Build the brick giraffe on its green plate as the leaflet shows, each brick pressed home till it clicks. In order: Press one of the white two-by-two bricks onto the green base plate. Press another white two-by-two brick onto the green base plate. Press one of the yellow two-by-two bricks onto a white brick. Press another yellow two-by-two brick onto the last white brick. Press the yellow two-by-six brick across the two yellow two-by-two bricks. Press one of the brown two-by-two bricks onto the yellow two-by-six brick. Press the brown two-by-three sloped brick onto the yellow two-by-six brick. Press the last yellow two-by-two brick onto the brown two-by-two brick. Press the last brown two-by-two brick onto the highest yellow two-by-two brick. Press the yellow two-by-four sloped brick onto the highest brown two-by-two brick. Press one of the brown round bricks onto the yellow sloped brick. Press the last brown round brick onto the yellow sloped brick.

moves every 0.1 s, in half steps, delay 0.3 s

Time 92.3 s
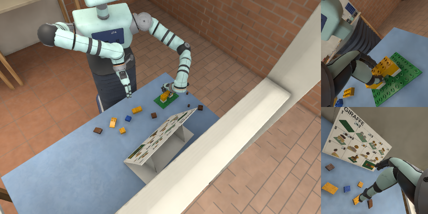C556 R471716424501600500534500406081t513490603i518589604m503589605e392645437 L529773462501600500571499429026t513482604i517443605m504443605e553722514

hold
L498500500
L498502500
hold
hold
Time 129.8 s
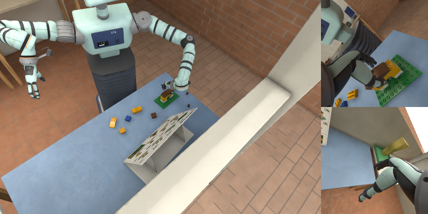C556 R378686397501600500500500400081t513490603i518589604m503589605e318661463 L530768462499600498568500427048t513491604i517430606m504431605e558706512

L488454492500494500500
L473464481500486500500
L453482466502478500500
L442494456502472498500
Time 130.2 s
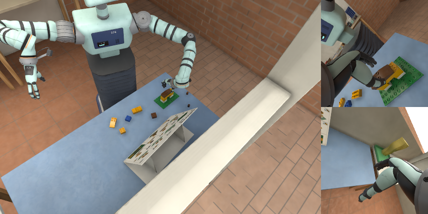C556 R378686397501600500500500400081t513490603i518589604m503589605e318661463 L529760461499600498569500428048t513491604i517430606m504431605e558701512

L440498454500468498500e481508463
L438500453498468500500
L436500453498468500500
L436500453500468498500
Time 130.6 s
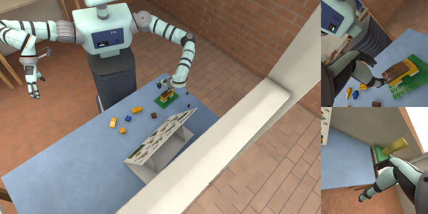C556 R378687397501600500500500400081t513490603i518589604m503589605e318661463 L519757453500600500581500441048t513491604i517430606m504431605e555702505

L438500451500468498500
L438502449498468500500
L440506448498466500500
L442510444498466500500
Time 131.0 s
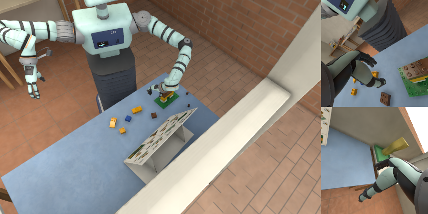C556 R378686397501600500500500400081t513490603i518589604m503589605e318661463 L505758442502600500593498462048t513491604i517430606m504431605e550705497

L442512442498468500500e464510460
L442512444498468500500
L444514444496468500500
L444512442496466500500
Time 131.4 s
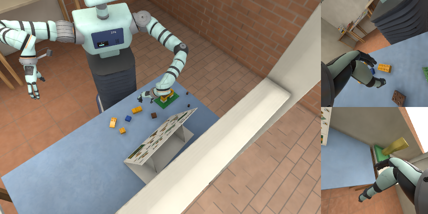C556 R378687397501600500500500400081t513490603i518589604m503589605e318661463 L492760429502600501599498486048t513491604i517430606m504431605e543707489

L444512442498466500500
L444512442498468500500
L444512444496468500500
L444512444496468500500
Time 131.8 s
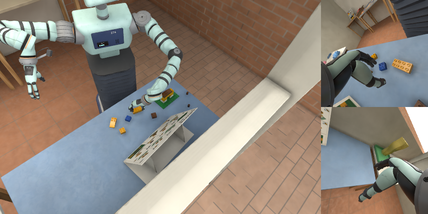C556 R378687397501600500500500400081t513490603i518589604m503589605e318661463 L480763416502600502599498511048t513491604i517430606m504431605e533710480

L444512442496468500500e435500465
L450518450498470500500
L464526462498478500500
L479534479496486500500
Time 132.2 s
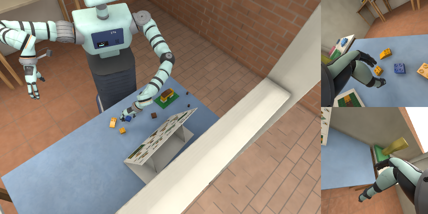C556 R378687397501600500500500400081t513490603i518589604m503589605e318661463 L467766403502600502594497534048t513491604i517430606m504431605e520710472

L492538494
L500532500498498500500
L500520502
L500510504
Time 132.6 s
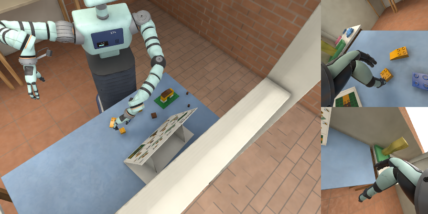C556 R378687397501600501500501400081t513490603i518589604m503589605e318661463 L460773395502600502588498547048t513491604i517430606m504431605e511714470

hold
hold
L502496502
hold
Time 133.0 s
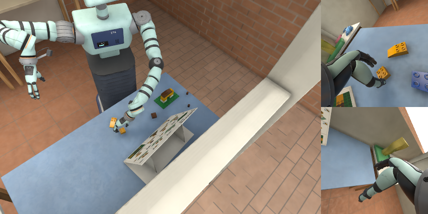C556 R378687397501600500500500400081t513490603i518589604m503589605e318661463 L460778395502600501588498548048t513491604i517430606m504431605e509716470

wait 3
L502496504
hold
L502496506
hold
hold
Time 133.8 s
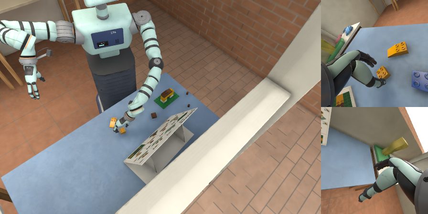C556 R378687397501600501500501400081t513490603i518589604m503589605e318661463 L460778395502600501588498548048t513491604i517430606m504431605e509716470

hold
L500498502
L500502502
L500508504
L502512504500498500500
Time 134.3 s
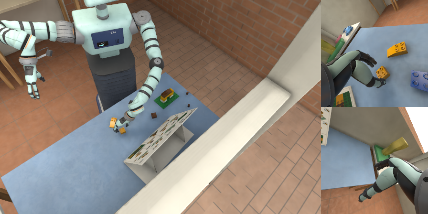C556 R378687397501600500500500400081t513490603i518589604m503589605e318661463 L460778395502600501588498548048t513491604i517430606m504431605e509716470

L502514504
L500514504
L500510504
L500504504
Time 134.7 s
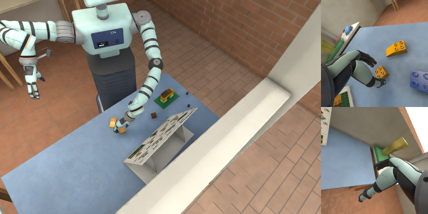C556 R378687397501600501500501400081t513490603i518589604m503589605e318661463 L460781395502600502587498548048t513491604i517430606m504431605e508718470

hold
hold
hold
L502498502t499494500i500504499m500505500
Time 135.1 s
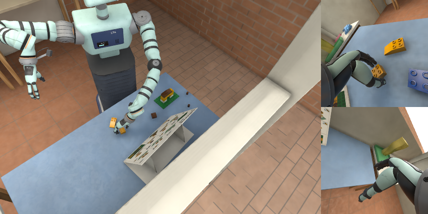C556 R378687397501600500500500400081t513490603i518589604m503589605e318661463 L460783395502600502587498549048t513491604i517430606m504431605e507719471

Li500504499
L500496504i500505500m500505500
Lt500496500i500505500m500505500
Lt500496500m500505500
Li501504500m500505500
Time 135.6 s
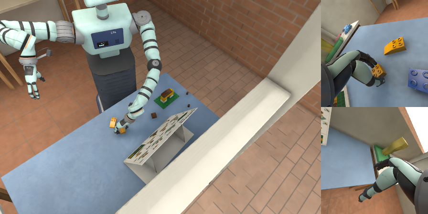C556 R378687397501600501500501400081t513490603i518589604m503589605e318661463 L460783395502600502587498549039t512486604i517434605m504435605e507719471

Lt500497500i501504500m500505500
Lt500497500i500504500m500505500
Lt500501500i500504500m500499500
Li500504500
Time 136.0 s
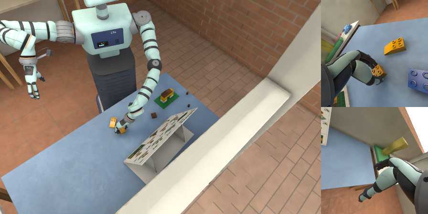C556 R378687397501600500500500400081t513490603i518589604m503589605e318661463 L460783395502600502587498549031t513483604i518439605m504440605e507719471

Lt500497500i500501500m500502500
Lt501489498i500503499m500505499
Lt502483496i499507498m500507498
L502494504t501483496i499509498
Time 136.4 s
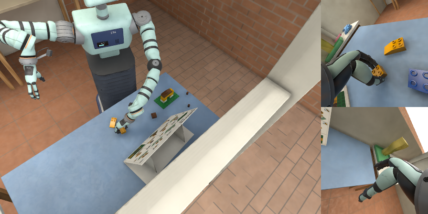C556 R378687397501600501500500400081t513490603i518589604m503589605e318661463 L460783395502600502587498549030t512484604i518442605m504440605e507719471

L502486504m500507498
L502476502i500510498
L500464504
L504452508e524470497
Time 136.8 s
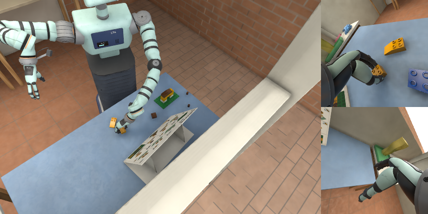C556 R378687397501600501500501400081t513490603i518589604m503589605e318661463 L460782395502600501587498548027t513481604i517442605m504442605e508719471

L511444514500498502500
L527448527500496500500
L546460544500494500500
L558470556500494502500
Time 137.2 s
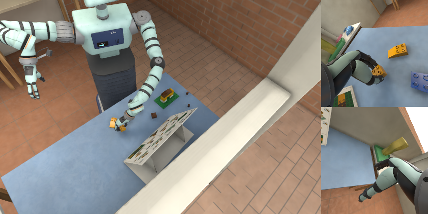C556 R378687397501600501500501400081t513490603i518589604m503589605e318662463 L461773396502600501587498549027t513481604i518442605m504442605e514713470

L562474561502492502500
L564474561502492500500e570470547
L562474561502492500500
L561474563502492500500
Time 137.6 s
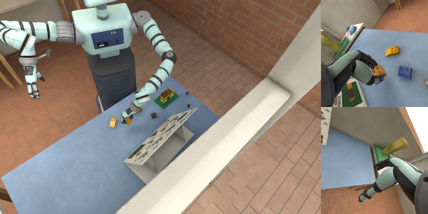C556 R378686397501600501500501400081t513490603i518589604m503589605e318662463 L473766407501600501584498554027t513481604i518442605m504442605e532706479

L563476563502492500500
L563476563502494500500
L563474563502494502500
L563476563502492502500
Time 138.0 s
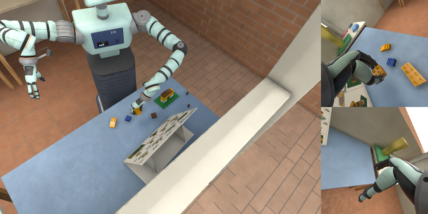C556 R378687397501600501500501400081t513490603i518589604m503589605e318661463 L486761420502600501581498559027t513481604i518442605m504442605e546700492

L561480563502492500500
L564486561502492500500e533474571
L568490561500492500500
L568494561500492500500
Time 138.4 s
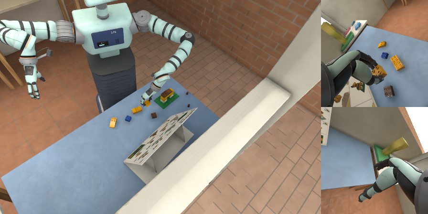C556 R378686397501600501500501400081t513490603i518589604m503589605e318661463 L500756434501600501577499563027t513481604i518442605m504442605e557695508

L568496559502494500500
L564498555502494500500
L556500548502494500500
L542508538502496500500
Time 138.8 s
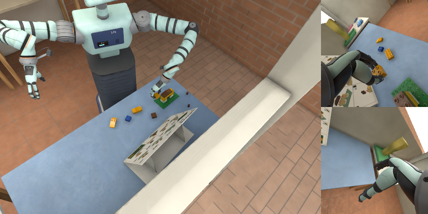C556 R378686397501600500500500400081t513490603i518589604m503589605e318661463 L515755446501600501573499568027t513481604i518442605m504442605e562690525

L525518523
L512520510500498498500
L504516504
L500510502
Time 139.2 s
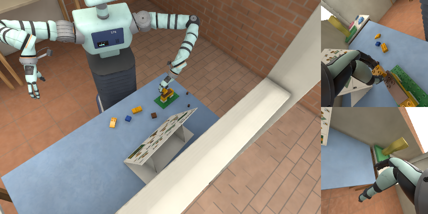C556 R378686398501600500500500400081t513490603i518589604m503589605e318661463 L524757455501600501571499570027t513481604i518442605m504442605e563688535

hold
hold
hold
hold
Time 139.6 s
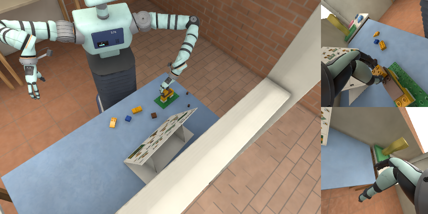C556 R378686397501600500500500400081t513490603i518589604m503589605e318661463 L525760455501600501571498571027t513481604i518442605m504442605e563689535

L498498502
hold
L498498500
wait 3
L498498504500504502500
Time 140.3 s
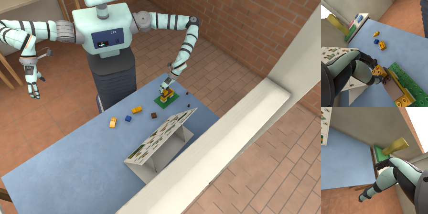C556 R378686397501600500500500400081t513490603i518589604m503589605e318661463 L525760455501600501571498571027t513481604i518442605m504442605e563689534

L496500504500506502500
hold
L498500502
hold
L500500502
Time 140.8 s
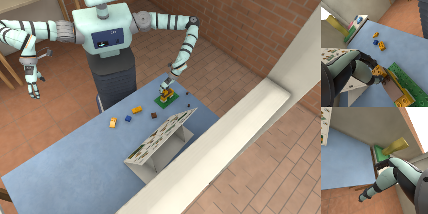C556 R378686397501600500500500400081t513490603i518589604m503589605e318661463 L524761455501600502573499569027t513481604i518442605m504442605e563690534

L500500500
L500500500
L500500502
hold
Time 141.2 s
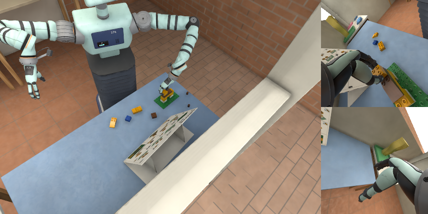C556 R378686397501600500500500400081t513490603i518589604m503589605e318661463 L524761455501600501573499569027t513481604i518442605m504442605e563690534

L500500502
hold
hold
L500502502
